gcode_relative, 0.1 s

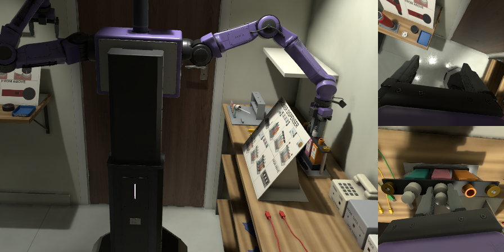R -29 -761 147, 0 0 -100, -97 -25 0, 31. L 257 449 453, 41 14 -90, 19 -98 -7, 94. Base. Camera -1521 -147 828, 91 -4 -41, -2 -100 5

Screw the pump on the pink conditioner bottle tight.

T1 G91 G1 X0.0 Y0.0 Z0.0 A0.0 B0.0 C0.0 S45.9
